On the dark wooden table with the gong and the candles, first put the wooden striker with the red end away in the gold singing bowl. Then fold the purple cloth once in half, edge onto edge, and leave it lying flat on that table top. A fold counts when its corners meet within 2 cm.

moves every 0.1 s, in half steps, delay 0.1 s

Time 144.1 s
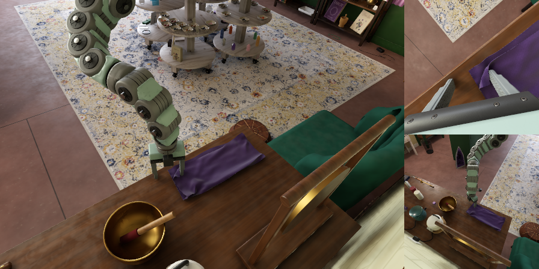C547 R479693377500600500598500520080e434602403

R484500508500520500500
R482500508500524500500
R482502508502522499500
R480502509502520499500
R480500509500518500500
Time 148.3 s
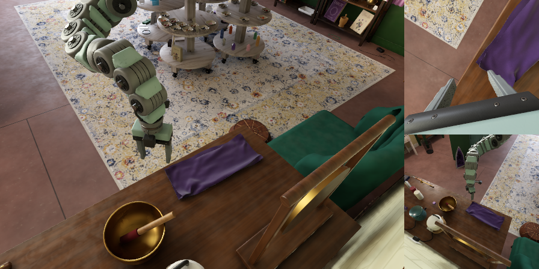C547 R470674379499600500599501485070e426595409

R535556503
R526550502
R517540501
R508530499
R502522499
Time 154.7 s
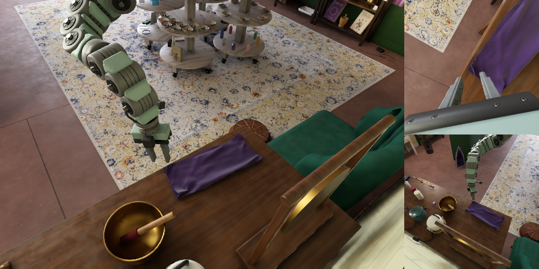C547 R472676381514599497598486485040e420596418

R476458487505500520500e515478459
R487478494504500511500e509486471
Re506494485
hold
hold
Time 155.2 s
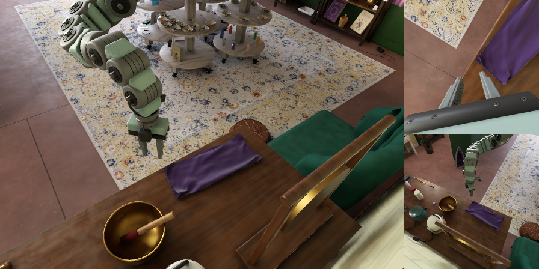C547 R467667379500600500599500485040e423592411

R518518504500500500460
R538540506
R552554510
R558558510
R556562510
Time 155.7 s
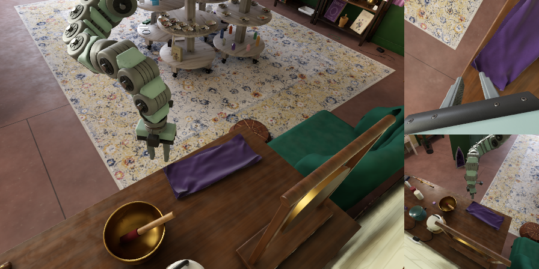C547 R474674380500600500599500485032e428596409

R545560508
R519550506e516520497
R497534503e496510501
R481520500
R475514502
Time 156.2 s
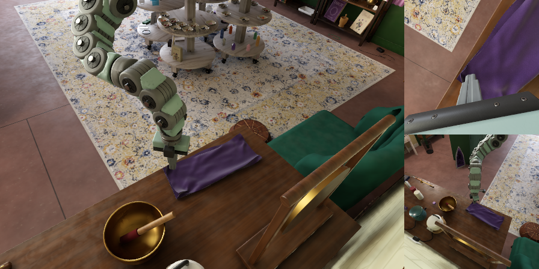C547 R482689382499600500599501485000e435604407

R480512503500500500500
R486514503
R492512501
R492512503
R496512501
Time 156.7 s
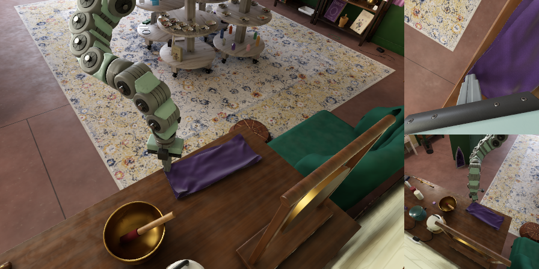C547 R477692382499600500599501485000e432604409

R498510501
R500504500
hold
hold
R500506500
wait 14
R500486500499500498540
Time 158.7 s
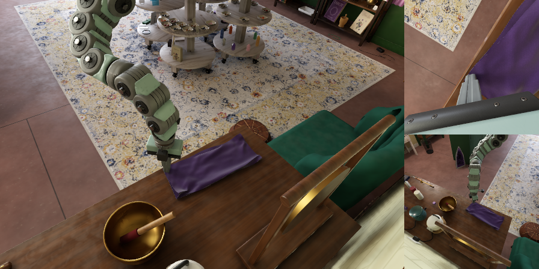C547 R477694382499600500599501485000e432605409

R497462499499500498540
R488442496499500498540
R478430491500500500540
R468424488500500500540e469452496
R463424485500500500540
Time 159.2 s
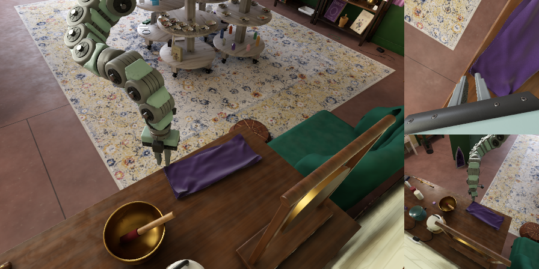C547 R474680382501600499599499485023e428599410

R463436485501500502533
R471452489503500501500
R484474495
hold
hold
